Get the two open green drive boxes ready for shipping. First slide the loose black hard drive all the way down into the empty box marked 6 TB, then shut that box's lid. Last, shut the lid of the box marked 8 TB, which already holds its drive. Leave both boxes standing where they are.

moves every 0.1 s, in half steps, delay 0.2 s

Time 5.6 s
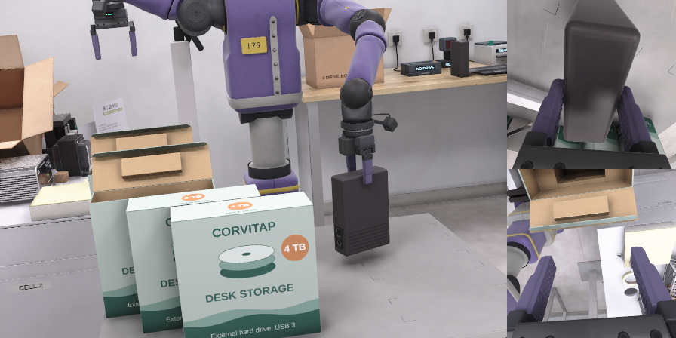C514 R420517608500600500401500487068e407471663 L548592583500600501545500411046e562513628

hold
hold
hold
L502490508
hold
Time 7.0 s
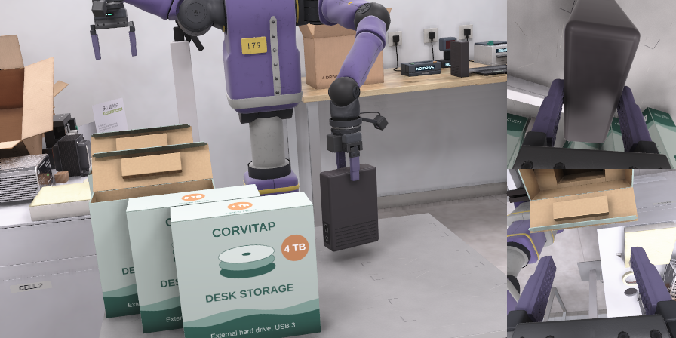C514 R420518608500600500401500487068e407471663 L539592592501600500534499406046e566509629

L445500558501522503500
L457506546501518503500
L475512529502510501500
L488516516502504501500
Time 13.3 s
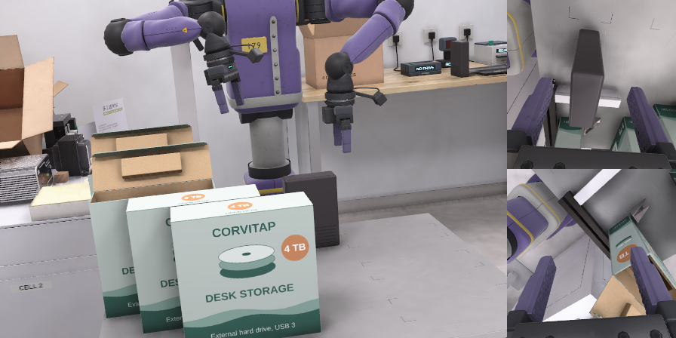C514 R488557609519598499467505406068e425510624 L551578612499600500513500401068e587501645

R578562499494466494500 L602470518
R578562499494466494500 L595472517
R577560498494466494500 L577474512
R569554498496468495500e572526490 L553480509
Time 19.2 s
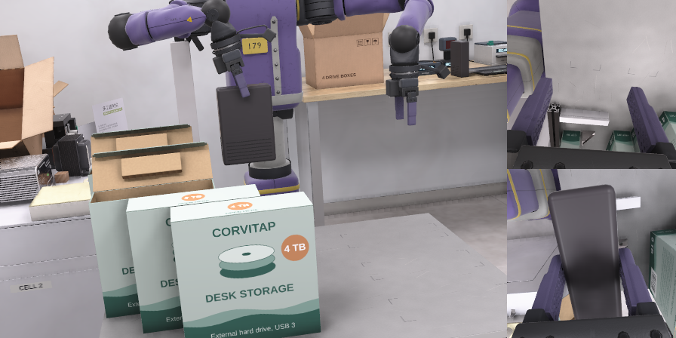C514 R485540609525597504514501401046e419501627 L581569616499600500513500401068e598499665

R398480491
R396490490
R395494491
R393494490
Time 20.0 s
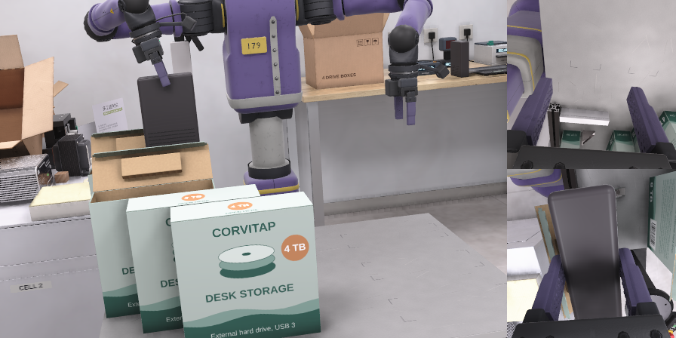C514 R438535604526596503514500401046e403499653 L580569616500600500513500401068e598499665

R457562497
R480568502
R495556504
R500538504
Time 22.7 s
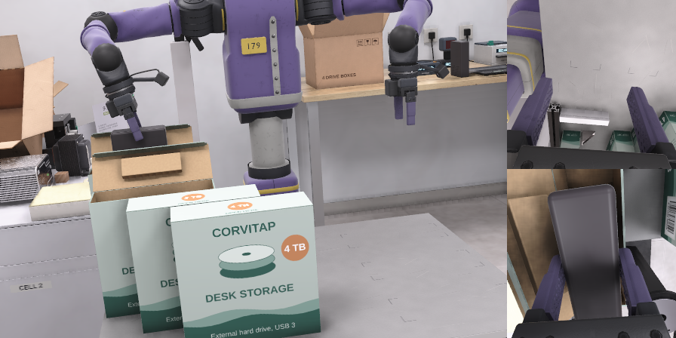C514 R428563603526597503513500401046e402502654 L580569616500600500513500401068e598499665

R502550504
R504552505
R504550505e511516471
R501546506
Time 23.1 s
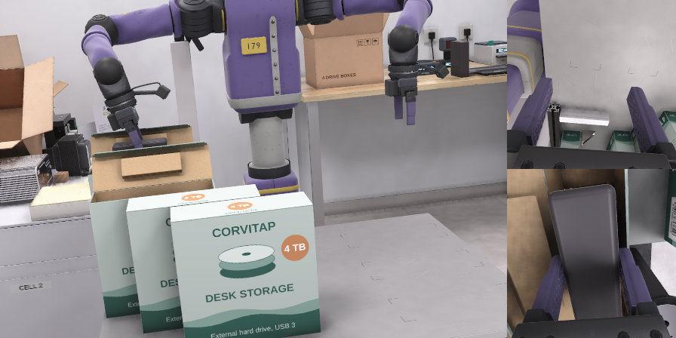C514 R428575603526597503513499401046e404506651 L580569616500600500513500401068e598499665

R500536504
R499528506
R500520504
R501516503
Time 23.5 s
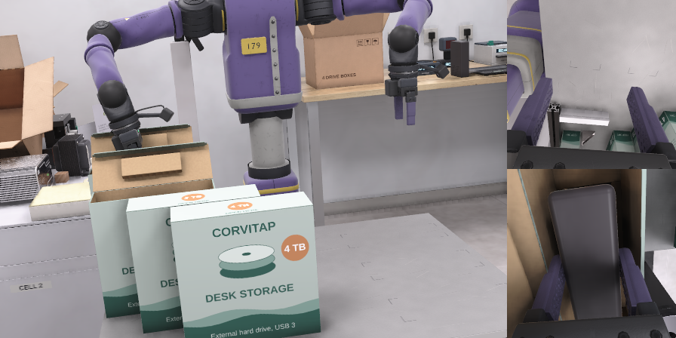C514 R428586603526597503513500401046e405509648 L580569616500600500513500401068e598499665

R501506503
R501506503499500502514
R501506503499500502504
hold
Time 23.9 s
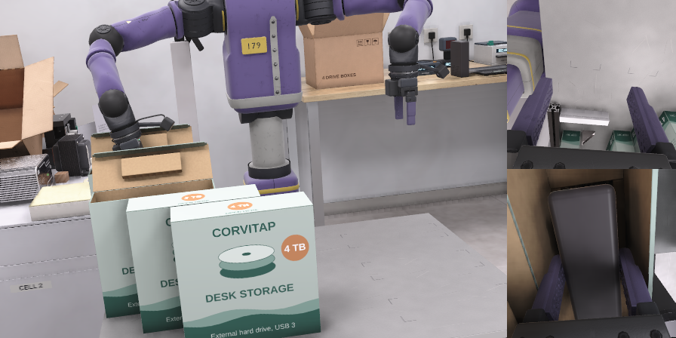C514 R428588603526597503513500401046e406510647 L580569616500600500513500401068e598498665

hold
hold
R501502506
hold
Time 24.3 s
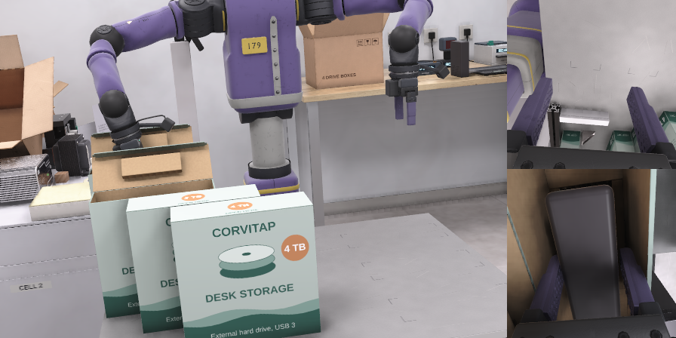C514 R428588602525597503513500401049e406510646 L581569616500600500513500401068e598499665

hold
hold
R501480506
R501456506
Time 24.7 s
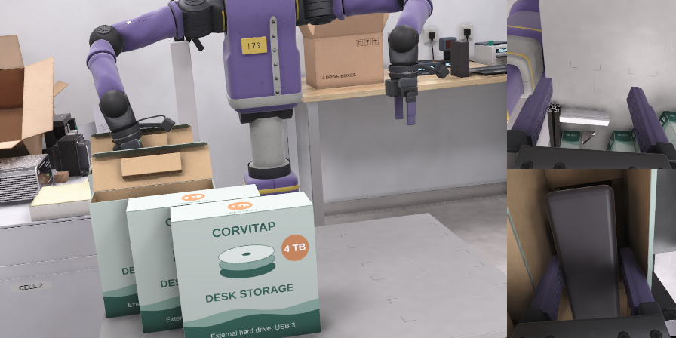C514 R428588603525597503513500401048e406510647 L580569616500600500513500401068e598499665

R502434504
R502422504
R502410504
R501402506502500501460
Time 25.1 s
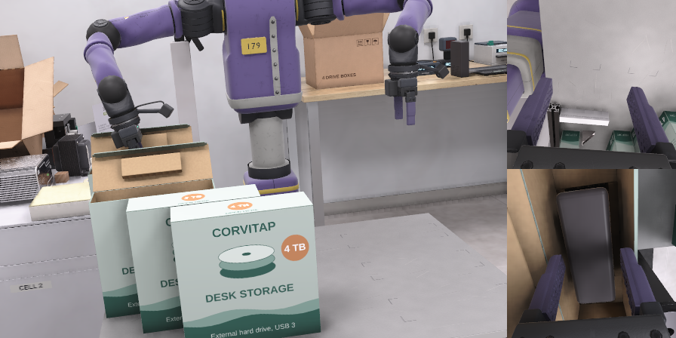C514 R429573603525597503513499401050e404505651 L580569616500600500513500401068e598499665

R497402520497500501460
R493412538492500502460
R488442568486500500500
R485474592481500500466e494476616
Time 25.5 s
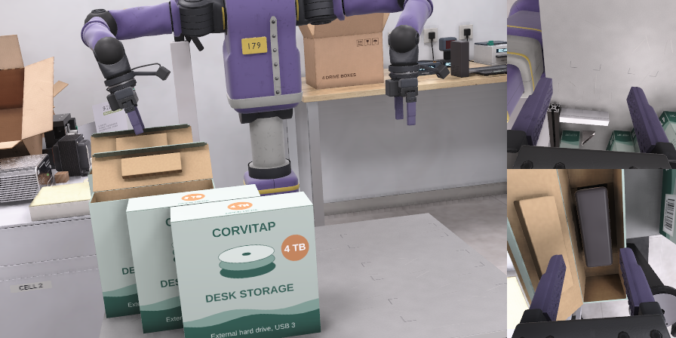C514 R427553609523597497513494401027e401499661 L580569616500600500513500401068e598499665

R485494601479500499500e509476626
R487508598479500499500e525476619
R490536576484500499500e526486584
R496562549488498497500e515498540
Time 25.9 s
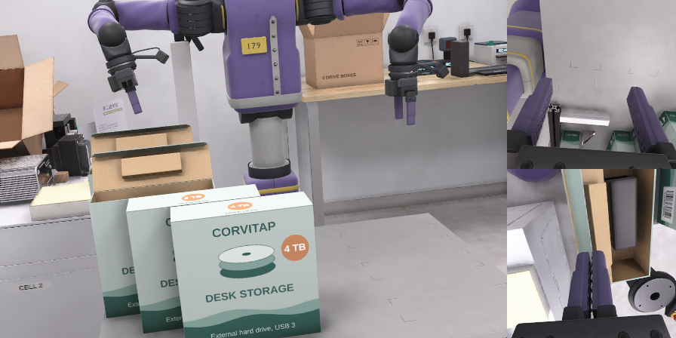C514 R424553627523596483513480403000e403493689 L580569616500600500513500401068e598499665

R500578523494498499500e498508499
R502580504e486516470
R503564488e483520452
R503542476e486522451
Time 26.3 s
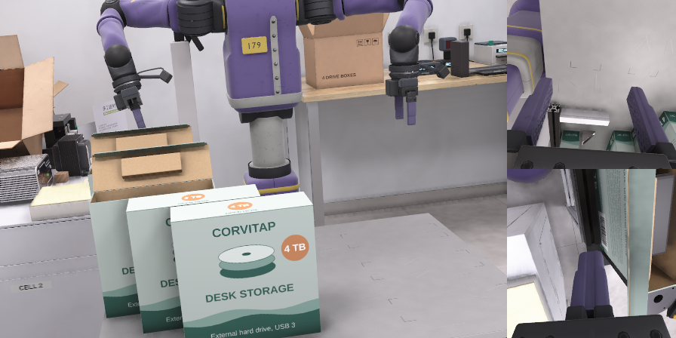C514 R424569633524594478513474404000e403495690 L581569616500600500513500401068e598498664

R503510464
R506484459
R506470459502500501500
R505464458506500501500
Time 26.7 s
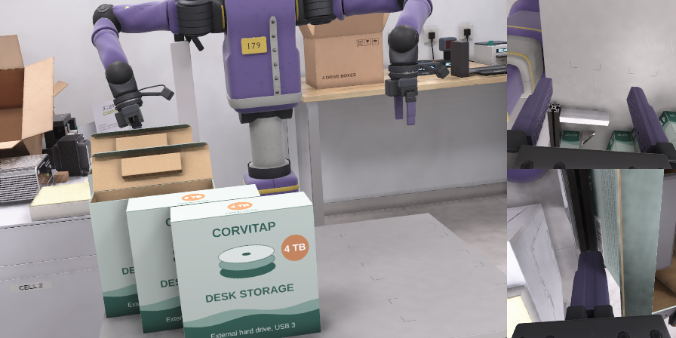C514 R425573625524595478513474404000e401498681 L580569616500600500513500401068e598499665

R505464454512500503500
R507468448517500503500
R508484441520502503500
R509502440522500502500
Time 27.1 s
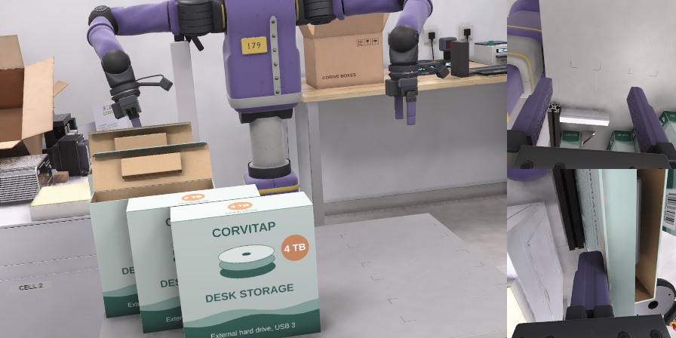C514 R426566614522597487513484402000e400500670 L580569616500600500513500401068e598498664

R510520445520500503500
R511536452515500502500
R506542468508500503500
R502542482
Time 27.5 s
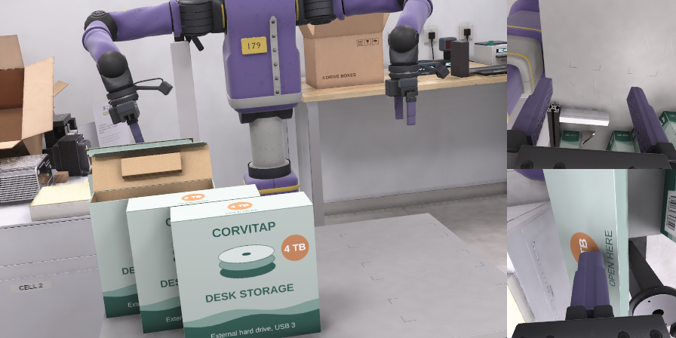C514 R428570601521598502513499401000e404503651 L580569616500600500513500401068e598498665

R500536493 L500498504
R499528497
R500516500
hold
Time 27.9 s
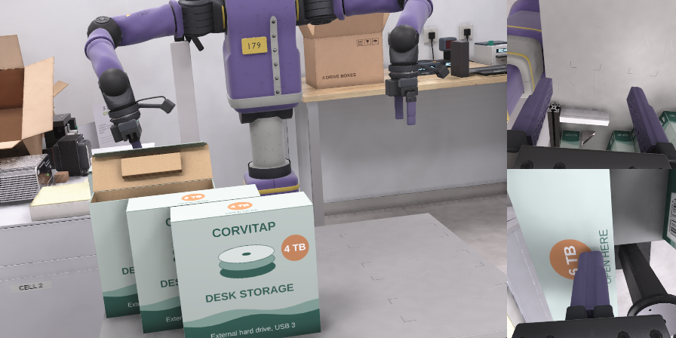C514 R429578598521598503513500401000e406506645 L580568616500600500513500401068e598498665

hold
R505484491499500502500
R511464479495500504500
R519472462484502511500
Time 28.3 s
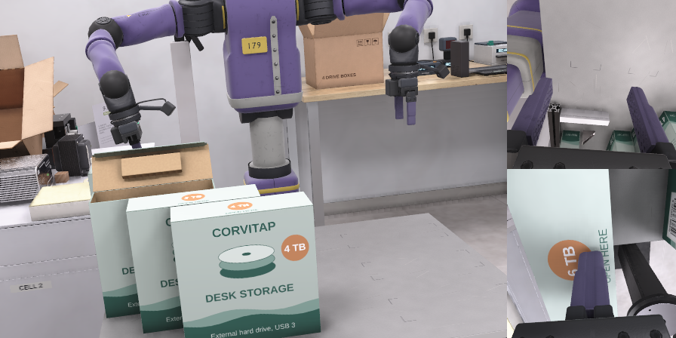C514 R429576597520598502513500401000e406506645 L580569616500600500513500401068e598499664

R526492450475502517500
R531506446473502521500e524500458
R529512445474502519500e528502454
R526506443478502517500e531508458
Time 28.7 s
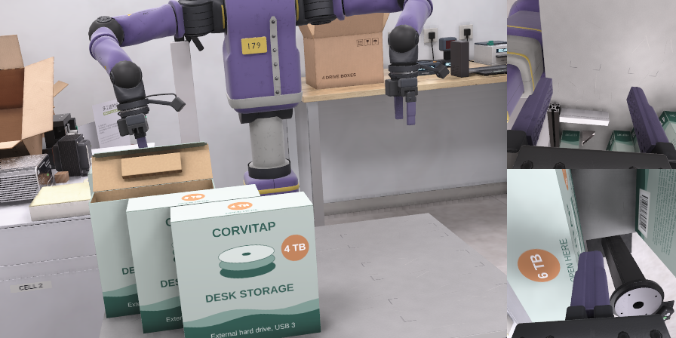C514 R434574586508599487513486402000e409505640 L580569616500600500513500401068e598499665

R521500447483502513500
R514490450489502507500
R509482451
R506472457497500501500
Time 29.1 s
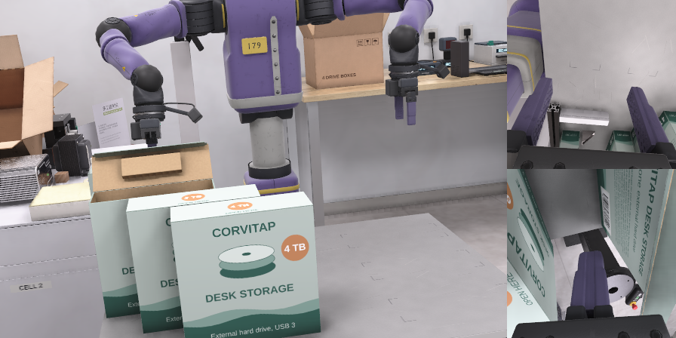C514 R439574572498597475513475404000e415507632 L580569616500600500513500401068e598498665

R505466461494500501500
R506462457490500501500
R507464448485500502500
R507478439477500502500
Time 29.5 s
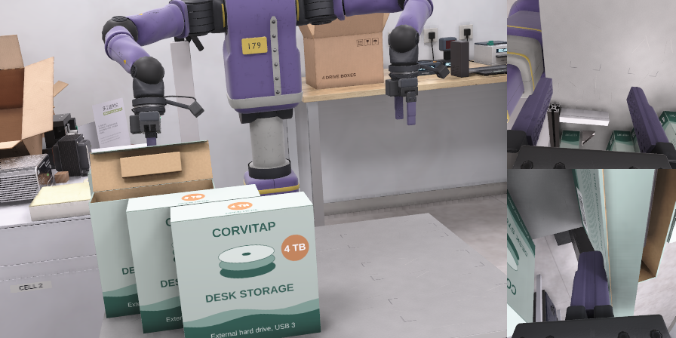C514 R441568563498596471514472405000e420505627 L580569616500600500513500401068e598499665

R508496434476500501500
R507518439477500502500
R506534449480500502500
R505540465486500500500
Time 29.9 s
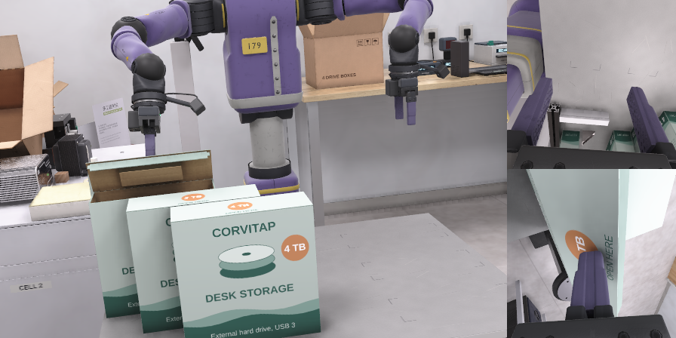C514 R443567548497590456514457411000e428508621 L581569616500600500513500401068e598498665

R503540480
R503536492
R501528498497500501500
R500516504
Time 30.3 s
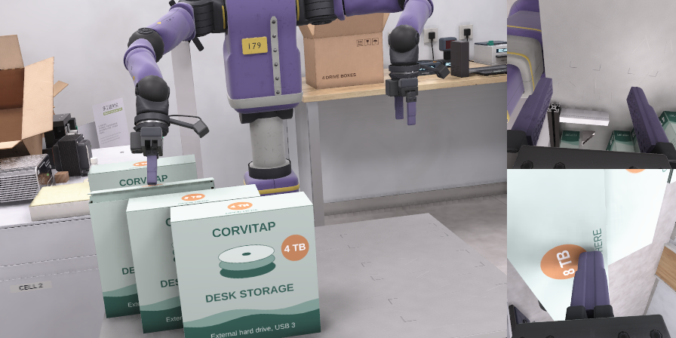C514 R443576542496587451514452414000e437515618 L581569616500600500513500401068e598499665

hold
hold
R499484509
R499462516500500500540
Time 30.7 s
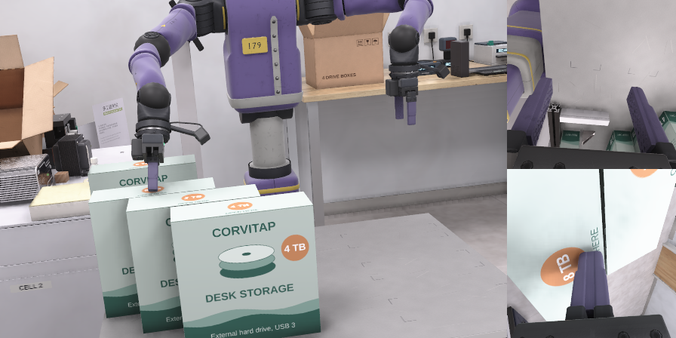C514 R443577542496586450514451414000e438516618 L581569616500600500513500401068e598498665

R499436525500500500540e455454512
R498422537500500500540e451444519
R502422550500500500540e450454523
R505428557501500498540
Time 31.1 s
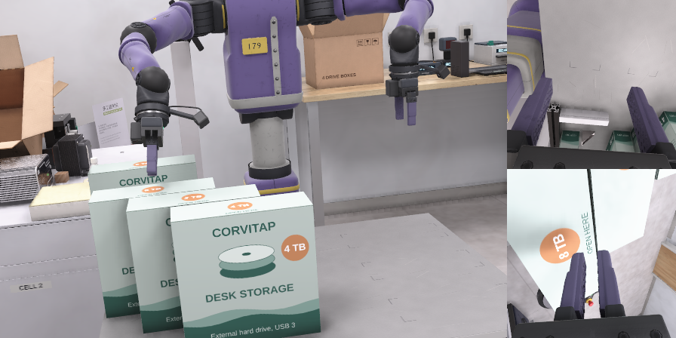C514 R444563547496586450515451414032e428507621 L581569616500600500513500401068e598498665

R505434557503500499529
R502440553
R504454543
R503468530
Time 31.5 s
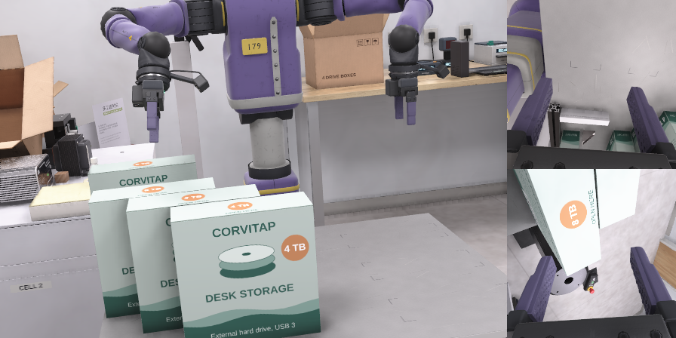C514 R445549558496586450514451414068e417500629 L580569616500600500513500401068e598499665

R501482517
hold
R500498504
hold
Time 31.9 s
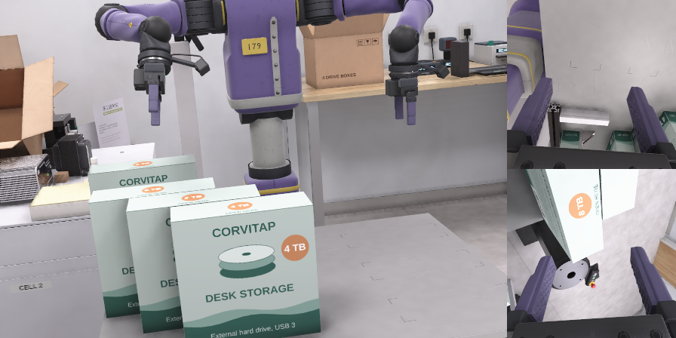C514 R445546561496587450515451414068e415498631 L581569616500600500513500401068e598499665

hold
hold
hold
hold
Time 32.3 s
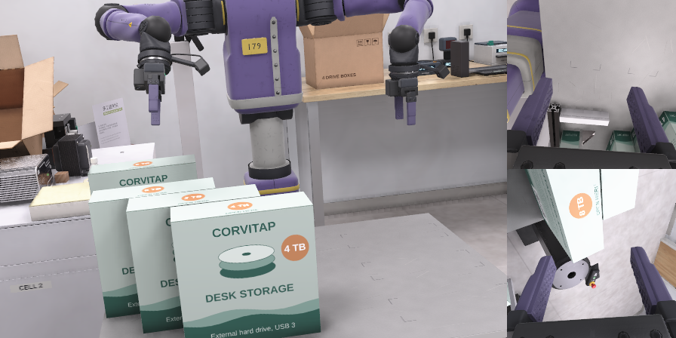C514 R445545561496587451514451414068e415498631 L580569616500600500513500401068e598499665

hold
hold
hold
hold
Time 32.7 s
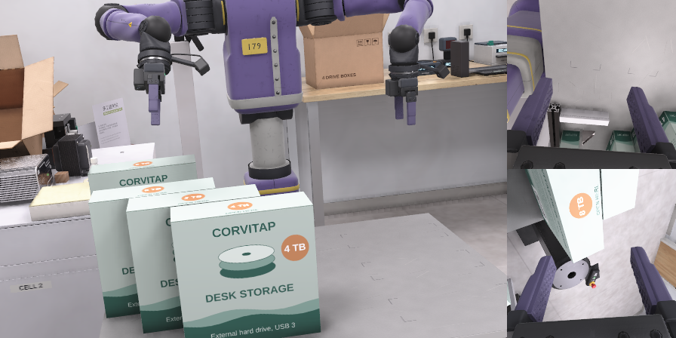C514 R445545561496587451514451414068e415498631 L580569616500600500513500401068e598499665

done
